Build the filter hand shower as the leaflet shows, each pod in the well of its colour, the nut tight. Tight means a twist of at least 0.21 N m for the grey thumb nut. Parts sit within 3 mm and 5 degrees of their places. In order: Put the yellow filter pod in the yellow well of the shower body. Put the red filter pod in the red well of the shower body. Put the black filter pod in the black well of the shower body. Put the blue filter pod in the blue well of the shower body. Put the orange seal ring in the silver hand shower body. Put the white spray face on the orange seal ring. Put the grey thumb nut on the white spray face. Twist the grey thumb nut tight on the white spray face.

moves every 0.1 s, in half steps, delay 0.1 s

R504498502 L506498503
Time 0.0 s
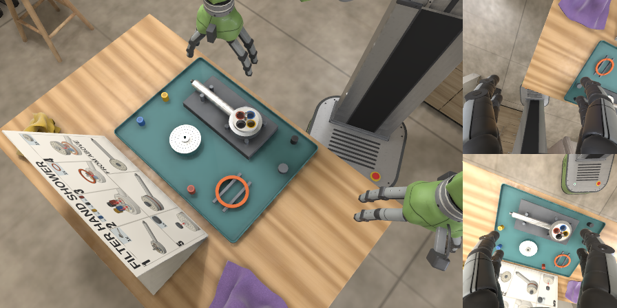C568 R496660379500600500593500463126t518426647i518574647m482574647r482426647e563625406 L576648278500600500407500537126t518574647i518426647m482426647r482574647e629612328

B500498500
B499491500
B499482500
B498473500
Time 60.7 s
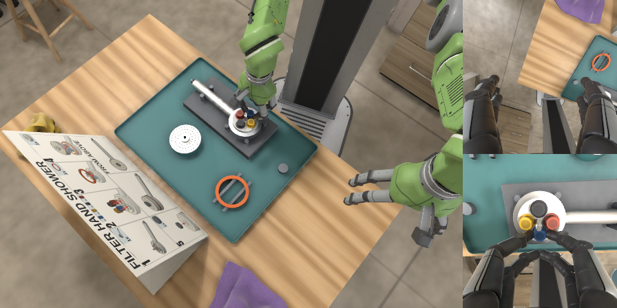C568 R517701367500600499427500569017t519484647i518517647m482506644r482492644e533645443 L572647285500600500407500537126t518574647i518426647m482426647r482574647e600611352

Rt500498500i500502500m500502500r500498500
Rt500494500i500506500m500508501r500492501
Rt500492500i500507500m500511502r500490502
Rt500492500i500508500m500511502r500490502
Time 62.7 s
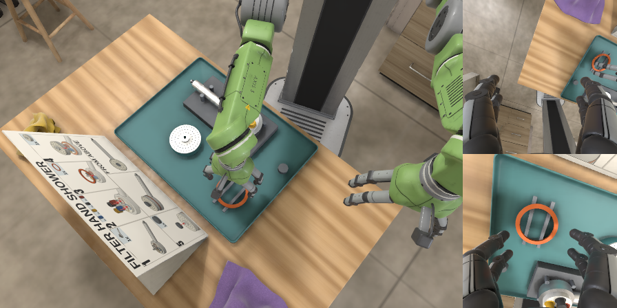C568 R502705317500600502409499541097t519443646i518556647m482557647r482443647e520634392 L572648285500600500407500537126t518574647i518426647m482426647r482574647e601612352

R497518488
R500510496
hold
R500500500
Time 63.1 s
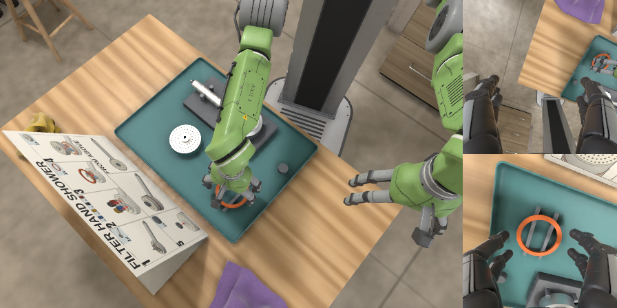C568 R501709313500600500408500540097t519443646i518556647m482557647r482443647e519633388 L572647285500600500407500537126t518574647i518426647m482426647r482574647e601611352

hold
R500500502
hold
hold
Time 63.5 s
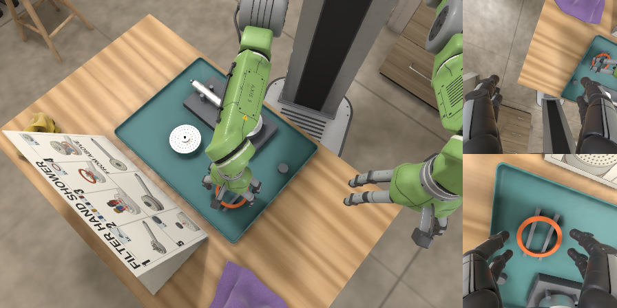C568 R501709313500600500408500540097t519443646i518556647m482557647r482443647e519634388 L572648285500600500407500537126t518574647i518426647m482426647r482574647e601611352

hold
hold
hold
R500498504
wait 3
R502508502
R504520502
R504524502
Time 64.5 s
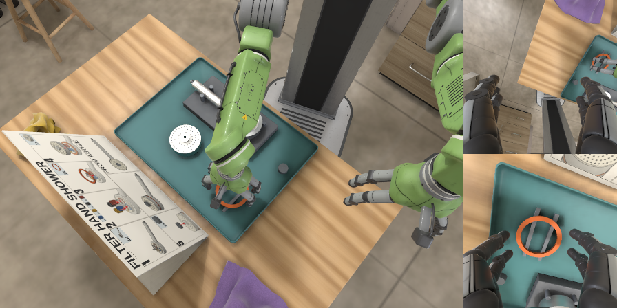C568 R501710313500600500408500540097t519443646i518556647m482557647r482443647e519634388 L572647285500600500407500537126t518574647i518426647m482426647r482574647e601611352

R502518502t500506501i500498500m500498500r500503500
R502512504t500511501i500493500m500493500r500508500
R500506504t500513500i500489500m500489500r500512500
Rt500508500i500489500m500489500r500512500
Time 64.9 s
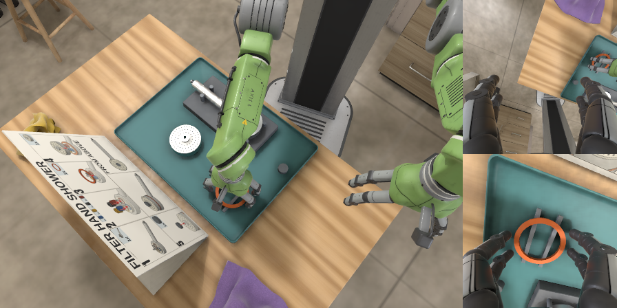C568 R501714313500600500408500540093t519446647i518556647m482556647r482445647e519635387 L572647285500600500407500537126t518574647i518426647m482426647r482574647e601611352

Ri500490500m500490500r500505500
Rt500492500i500500499m500500499r500501500
Rt500498500i500494500m500494500r500507500
Rt500505500i500489500m500489500r500516499
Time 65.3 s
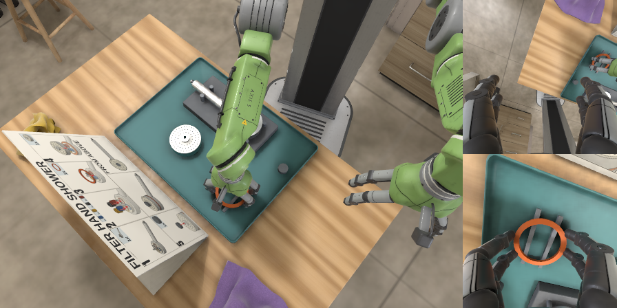C568 R501715313500600500408500540079t519452647i518547647m482547647r482453647e519635387 L572647285500600500407500537126t518574647i518426647m482426647r482574647e601611352

Rt500510500i500482499m500482499r500520498
Rr500520498
R502494504r500520498
R505476515500498500500
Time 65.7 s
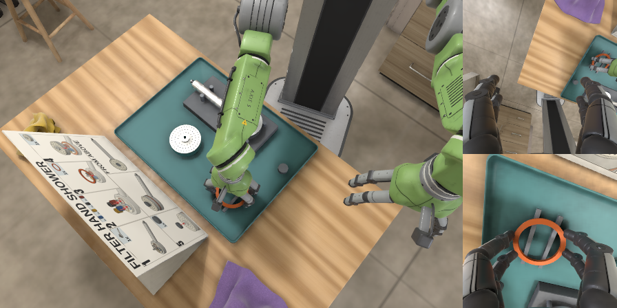C568 R501715313500600500408500540076t519453647i518545647m482545647r482454646e519635387 L572647285500600500407500537126t518574647i518426647m482426647r482574647e601611352

R507456529500496500500
R513438555500488500500
R517428580502480500500
R517426600502474500500
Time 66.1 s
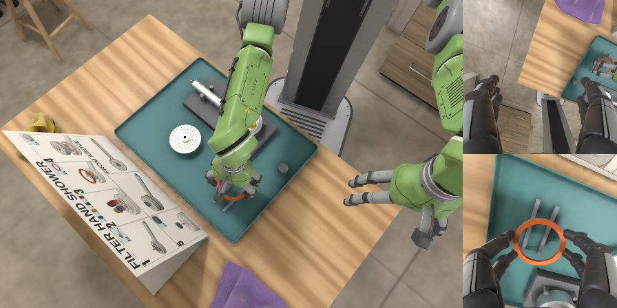C568 R502707318500600499407500536076t519453647i518545647m482545647r482454646e521637395 L572648285500600501407500537126t518574647i518426647m482426647r482574647e601611352

R518430610502472500500
R519444616504472498500
R523460617504472498500
R520484606504472500500
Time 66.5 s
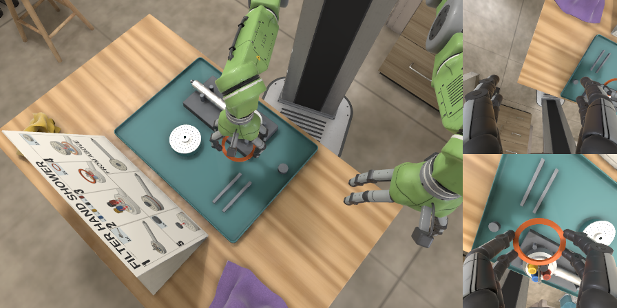C568 R506692341500600498402500517076t519453647i518545647m482545647r482454646e526639416 L572647285500600501407500537126t518574647i518426647m482426647r482574647e601611352

R514508590504474500500
R510536563506482499500
R509552537504490498500
R506546517
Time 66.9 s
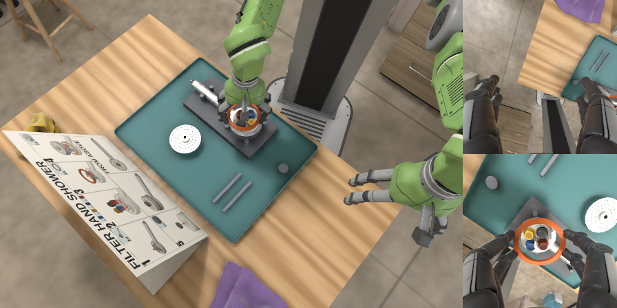C568 R509693359500600499400500500076t519453647i518545647m482545647r482454646e530640433 L572647285500600500407500537126t518574647i518426647m482426647r482574647e600611352

R503530506
R502514502
R502504502
hold
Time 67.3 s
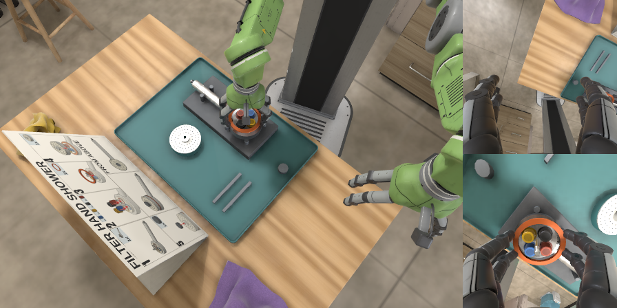C568 R510700361500600500400500498076t519453647i518545647m482545647r482454646e531643435 L572647285500600500407500537126t518574647i518426647m482426647r482574647e600611352

R504500502
R502500502
hold
hold
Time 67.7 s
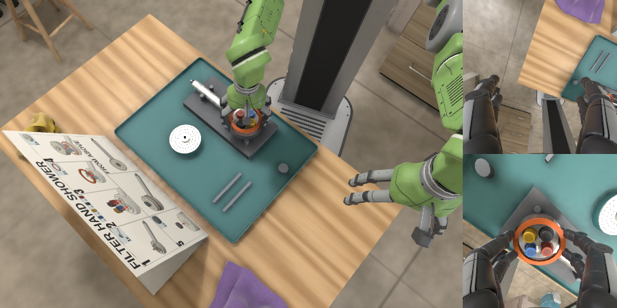C568 R510701361500600500400500498076t519453647i518545647m482545647r482454646e531643435 L572647285500600500407500537126t518574647i518426647m482426647r482574647e600611352

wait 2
R502500502
R504502500
R504502498
R504504500
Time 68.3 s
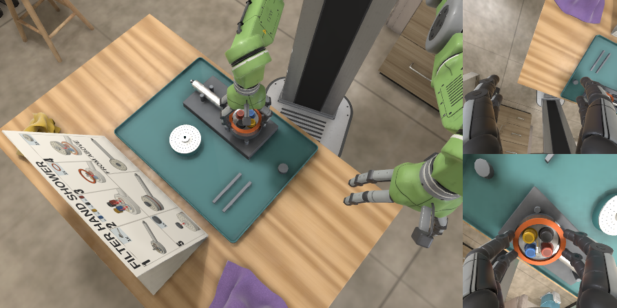C568 R510701361500600500400500498076t519453647i518545647m482545647r482454646e531643435 L572647285500600500407500537126t518574647i518426647m482426647r482574647e601611352

R502506502
R502508502
R500508502
R500506502
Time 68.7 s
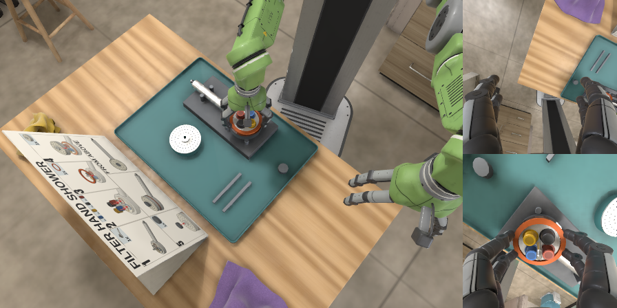C568 R511702360500600500400500498076t519453647i518545647m482545647r482454646e531644435 L572647285500600500407500537126t518574647i518426647m482426647r482574647e601611352

R500508502
R500508502
R500506502
hold
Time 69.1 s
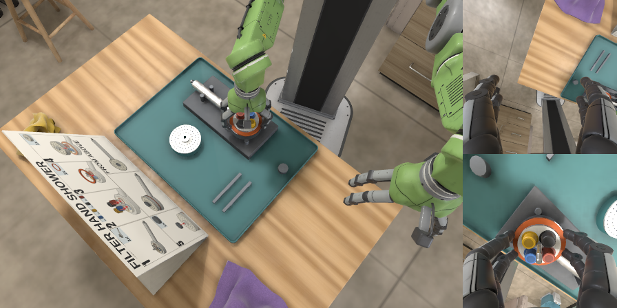C568 R511704360500600500400500498076t519453647i518545647m482545647r482454646e531644435 L572647285500600500407500537126t518574647i518426647m482426647r482574647e600611352

R500500502
hold
hold
hold
